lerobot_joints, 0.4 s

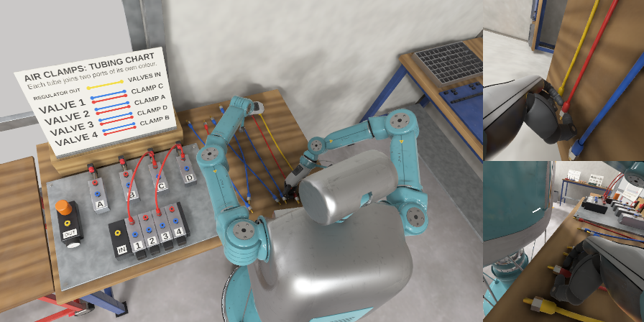R joints 115 22 -133 109 -25 39 125, 304 -46 2, -49 -12 -86, -18 98 -3, 11, tips 18 29 106, 17 65 108, 6 43 74. L joints 83 12 -74 48 78 -43 -57, 723 61 7, 48 13 -87, -22 98 3, 11, tips 18 -28 106, 18 -65 107, 6 -43 74. Torso joints 236. Base. Camera -129 386 1125, 47 -19 -86, -17 -98 12
{"right_j1.pos": 114.7, "right_j2.pos": 21.7, "right_j3.pos": -132.7, "right_j4.pos": 108.8, "right_j5.pos": -25.5, "right_j6.pos": 39.4, "right_j7.pos": 124.6, "right_grip.pos": 11, "right_thumb_x.pos": 17.5, "right_thumb_y.pos": 28.5, "right_thumb_z.pos": 106.3, "right_index_x.pos": 17.4, "right_index_y.pos": 65.4, "right_index_z.pos": 107.9, "right_middle_x.pos": 6.4, "right_middle_y.pos": 43.2, "right_middle_z.pos": 73.8, "left_j1.pos": 83.2, "left_j2.pos": 12.0, "left_j3.pos": -74.2, "left_j4.pos": 48.5, "left_j5.pos": 78.2, "left_j6.pos": -43.1, "left_j7.pos": -57.5, "left_grip.pos": 12, "left_thumb_x.pos": 17.9, "left_thumb_y.pos": -27.9, "left_thumb_z.pos": 106.2, "left_index_x.pos": 17.8, "left_index_y.pos": -64.9, "left_index_z.pos": 106.7, "left_middle_x.pos": 6.5, "left_middle_y.pos": -43.2, "left_middle_z.pos": 74.1, "t1.pos": 235.6, "forward.pos": 0.0, "left.pos": 0.0, "turn_left.pos": 0.0}

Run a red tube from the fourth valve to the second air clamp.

{"right_j1.pos": 114.0, "right_j2.pos": 21.4, "right_j3.pos": -132.9, "right_j4.pos": 108.3, "right_j5.pos": -25.7, "right_j6.pos": 39.2, "right_j7.pos": 124.2, "right_grip.pos": 11, "right_thumb_x.pos": 17.5, "right_thumb_y.pos": 28.5, "right_thumb_z.pos": 106.3, "right_index_x.pos": 17.3, "right_index_y.pos": 65.4, "right_index_z.pos": 107.9, "right_middle_x.pos": 6.4, "right_middle_y.pos": 43.7, "right_middle_z.pos": 73.6, "left_j1.pos": 82.8, "left_j2.pos": 11.4, "left_j3.pos": -74.4, "left_j4.pos": 47.4, "left_j5.pos": 78.0, "left_j6.pos": -42.8, "left_j7.pos": -57.9, "left_grip.pos": 12, "left_thumb_x.pos": 17.9, "left_thumb_y.pos": -27.8, "left_thumb_z.pos": 106.3, "left_index_x.pos": 16.8, "left_index_y.pos": -66.0, "left_index_z.pos": 107.8, "left_middle_x.pos": 6.5, "left_middle_y.pos": -43.4, "left_middle_z.pos": 73.5, "t1.pos": 235.3, "forward.pos": -0.1, "left.pos": 0.1, "turn_left.pos": 0.0}
